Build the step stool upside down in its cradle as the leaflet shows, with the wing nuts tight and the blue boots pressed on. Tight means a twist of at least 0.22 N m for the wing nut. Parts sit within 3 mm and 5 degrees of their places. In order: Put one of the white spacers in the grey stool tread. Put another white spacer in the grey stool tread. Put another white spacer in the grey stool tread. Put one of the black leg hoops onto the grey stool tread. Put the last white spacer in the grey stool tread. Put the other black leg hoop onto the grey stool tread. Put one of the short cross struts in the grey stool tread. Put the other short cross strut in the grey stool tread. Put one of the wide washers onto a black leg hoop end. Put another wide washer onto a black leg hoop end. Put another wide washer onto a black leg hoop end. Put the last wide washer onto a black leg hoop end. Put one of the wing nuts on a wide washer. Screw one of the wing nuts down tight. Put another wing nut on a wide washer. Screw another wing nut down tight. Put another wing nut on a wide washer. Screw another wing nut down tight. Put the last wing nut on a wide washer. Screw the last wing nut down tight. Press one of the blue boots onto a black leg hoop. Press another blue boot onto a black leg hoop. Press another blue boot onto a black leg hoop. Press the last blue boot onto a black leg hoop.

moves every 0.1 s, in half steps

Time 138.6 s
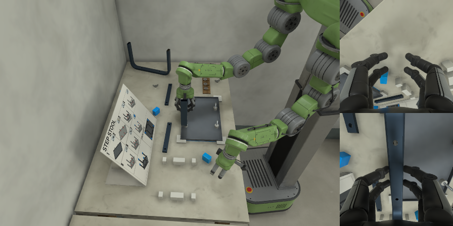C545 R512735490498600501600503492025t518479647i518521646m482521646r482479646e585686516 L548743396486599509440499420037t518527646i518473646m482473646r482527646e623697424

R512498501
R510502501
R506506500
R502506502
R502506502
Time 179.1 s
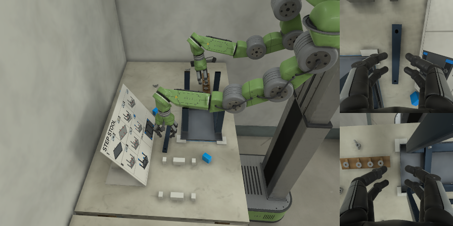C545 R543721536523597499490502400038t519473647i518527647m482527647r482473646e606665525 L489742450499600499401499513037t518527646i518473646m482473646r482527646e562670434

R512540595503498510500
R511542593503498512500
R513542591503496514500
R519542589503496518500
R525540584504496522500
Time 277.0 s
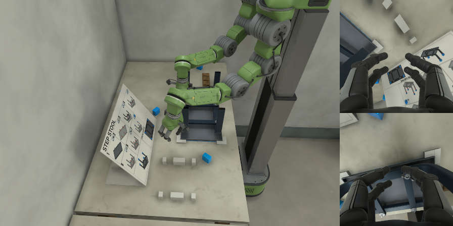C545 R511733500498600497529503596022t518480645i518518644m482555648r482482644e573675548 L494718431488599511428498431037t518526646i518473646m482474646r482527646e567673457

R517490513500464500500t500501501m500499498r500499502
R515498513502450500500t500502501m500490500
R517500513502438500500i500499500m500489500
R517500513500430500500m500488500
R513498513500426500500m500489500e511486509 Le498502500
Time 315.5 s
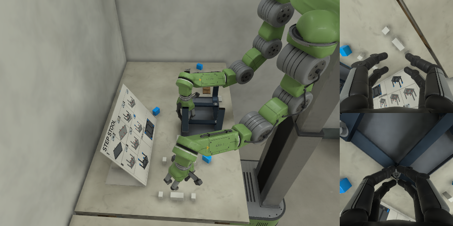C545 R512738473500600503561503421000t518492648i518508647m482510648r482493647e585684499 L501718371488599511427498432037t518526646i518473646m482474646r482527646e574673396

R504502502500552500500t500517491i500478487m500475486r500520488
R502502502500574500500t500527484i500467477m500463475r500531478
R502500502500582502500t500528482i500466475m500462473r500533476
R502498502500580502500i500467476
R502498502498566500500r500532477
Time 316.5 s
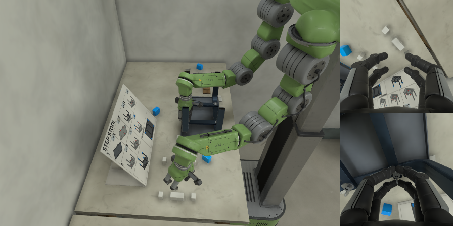C545 R514738474503600502466503406000t518493646i518505646m482508646r482496645e585686499 L501718371488599511427498432037t518526646i518473646m482474646r482527646e574673396

R504498500500532502500
R504498500500522500500t501527483i500468477r500531478
R504498500500516500500
R504498502500514500500
R504498500500514500500
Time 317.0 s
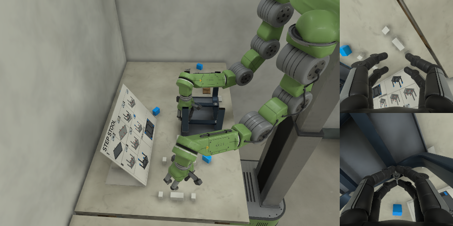C545 R514738474503600502444503417000t518493646i518505645m482508646r482496645e585687499 L501718371488599511427498432037t518526646i518473646m482474646r482527646e574673396

R502498500500498500500
hold
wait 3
Rt500522487i500473483m500469480r500526484
R502500502t500509496i500489495m500487494r500511495
Rt500499500i500501500m500500501r500499500
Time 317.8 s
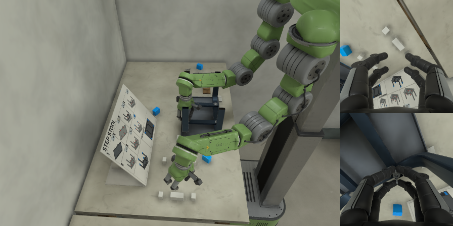C545 R514738474503600502445503417000t518492646i518506646m482509647r482495645e585687499 L501718371488599511427498432037t518526646i518473646m482474646r482527646e574673396

R502498502t500499500m500501500
R502480502t500499500i500501500m500501500r500499500
R500456506t500499499i500501499m500502499r500499499
R490440527498494500500t500495500i500505500m500504499r500495500
R482438552498486498500t500493500i500509501m500507500r500491501
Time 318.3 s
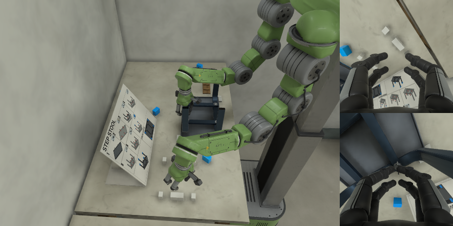C545 R512729477502600501447502415007t518487646i518510646m482513646r482491645e584685500 L501718371488599511427499432037t518526646i518473646m482474646r482527646e574673396

R470448575498478494500i500508501
R461460591497474492500m500503500r500494501
R456470602497472492500
R460478603497472492500i500501500
R466482605499472492500i500501500
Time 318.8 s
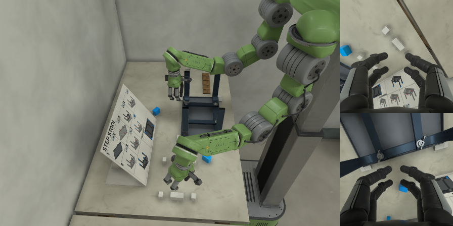C545 R502720502509600499469502405017t518483646i518516647m482517646r482483647e573676506 L501718371488599511427498432037t518526646i518473646m482474646r482527646e574673396

R474484606500474494500
R486484607500478496500
R497486613500482498500
R509492614502486500500
R517502611502488500500
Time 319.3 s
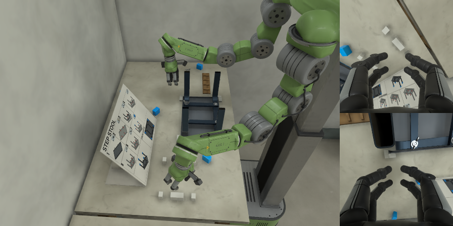C545 R500718531512599500486502401018t518483646i518517647m482517646r482483647e567670516 L501718371488599511427498432037t518526646i518473646m482474646r482527646e574673396

R527514608502490502500
R532520606502492502500
R536526603502492504500
R536528599502492506500
R538530599500492506500
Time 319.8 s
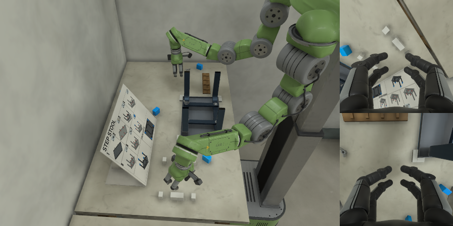C545 R508724559509600501494502400018t518483646i518517647m482517646r482483647e572672526 L501718371488599511427498432037t518526646i518473646m482474646r482527646e574673396

R538530599500492504500
R536528599502492506500
R536528599502492506500
R534532600502492506500
R534534600500492506500
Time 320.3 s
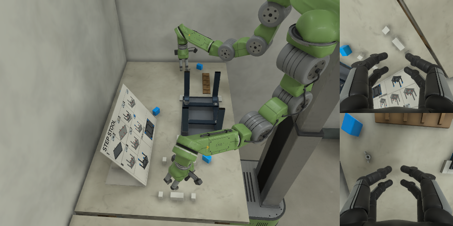C545 R517733586505600502502502400018t518483646i518517647m482517646r482483647e575674536 L501718371488599511427498432037t518526646i518473646m482474646r482527646e574673396

R534532598500492506500
R534526594502492506500
R528520576502492506500
R523514556
R515506533502498502500
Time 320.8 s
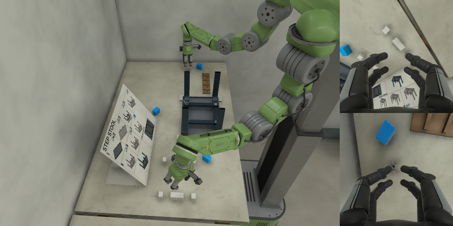C545 R524739606501600502507502400018t518483646i518517647m482517646r482483647e576672548 L501718371488599511427498432037t518526646i518473646m482474646r482527646e574673396

R507502513
hold
hold
hold
hold
hold
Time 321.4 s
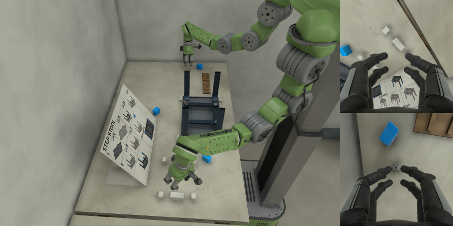C545 R524739607501600502508502400018t518483646i518517647m482517646r482483647e576671549 L501718371488599511427498432037t518526646i518473646m482474646r482527646e574673396

R504522500500494502500t500498500i500502500m500502500r500498500
R506544500500488502500
R504550500500490500500m500502500r500498500
R500540500
R500526498
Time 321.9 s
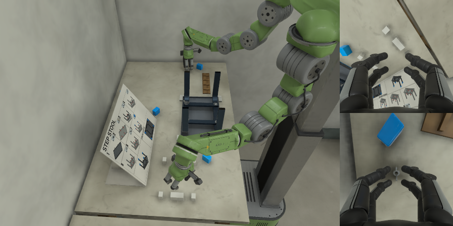C545 R524749607501600502514502401021t518481646i518519647m482519646r482481647e575672550 L501718371488599511427498432037t518526646i518473646m482474646r482527646e574673396

R504512500
hold
R504500498
R502498498
hold
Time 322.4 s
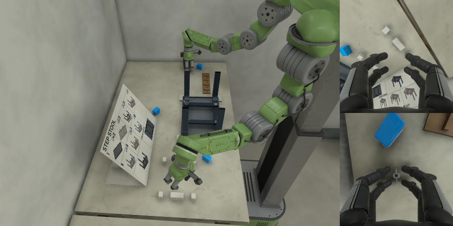C545 R524751607500600502514502401021t518481646i518519647m482519646r482481647e576673550 L501718371488599511427498432037t518526646i518473646m482474646r482527646e574673396

hold
hold
Rt500505500i500495500m500495500r500505500
R502498500
Rt500505500i500495500m500495500r500505500
Rt500505500i500495500m500495500r500505500
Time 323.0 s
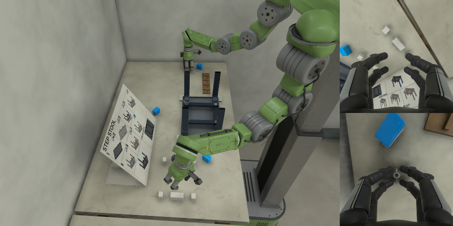C545 R524751607500600502514502401011t518487646i518514647m482514647r482486647e575673550 L501718371488599511427498432037t518526646i518473646m482474646r482527646e574673396

Rt500505500i500495500m500495500r500505500
R500496498t500505500i500495500m500495500r500505500
Rt500505500i500495500m500495500r500506500
Rt500505500i500495500m500495500r500506500
Rt500501500i500498500m500497500r500503500
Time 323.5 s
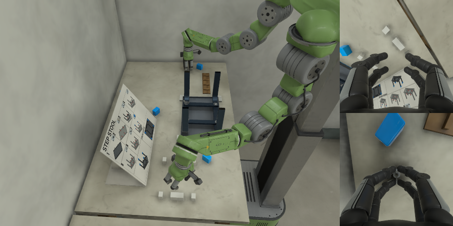C545 R524750607500600503514502401000t518493647i518509648m482508647r482492648e575673550 L501718371488599511427498432037t518526646i518473646m482474646r482527646e574673396

Rt500504497i500492496m500493496r500507496
Rt500509495i500485492m500486492r500514492
Rt500513493i500481490m500482490r500518490
R502498500i500483491r500517491
Rm500484492
R502494498
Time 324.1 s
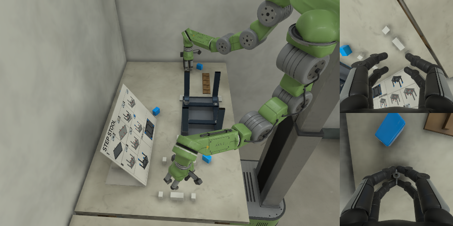C545 R524751607500600502514502401000t518494646i518507646m482507646r482493646e575673550 L501718371488599511427498432037t518526646i518473646m482474646r482527646e574673396

R501474492500498500500
R501454482500496500500
R496448452500488500500
R490454423500480500500
R482464401500474500500
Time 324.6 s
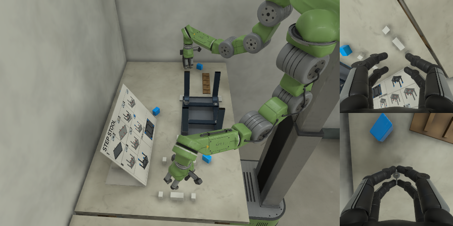C545 R523741598500600503522503402000t518494646i518507646m482507646r482493646e578675542 L501718371488599511427498432037t518526646i518473646m482474646r482527646e574673396

R478476397500472500500
R481486411498478498500e507502457 Le498502500
R487492435498484498500
R491496463498490500500
R497502484498494500500
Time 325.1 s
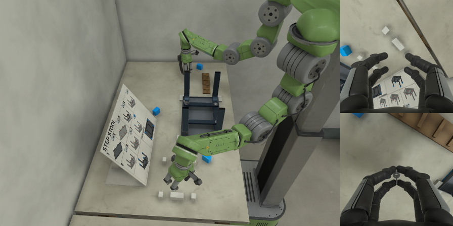C545 R518737578500600503539503408000t518494646i518507646m482507646r482493646e581677532 L501718371488599511427498432037t518526646i518473646m482474646r482527646e574673396

R498500496
hold
hold
hold
B497501500
B488504501
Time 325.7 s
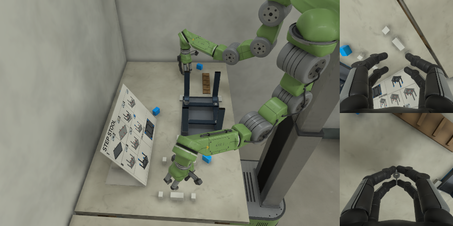C545 R517737578500600503540503408000t518494646i518507646m482507646r482493646e581677532 L501718371488599511427498432037t518526646i518473646m482474646r482527646e575673396

B474508501
B461511502
B451515502
B444517503
B440518502
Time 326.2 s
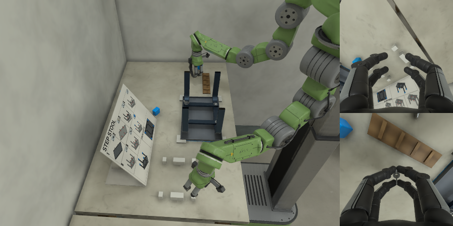C545 R534737570500600503540503409000t518494646i518507646m482507646r482493646e602678522 L519718363488599511427498431037t518526646i518473646m482474646r482527646e596673388

B440518503
B445517503
B452514502
B462511501
B474508501
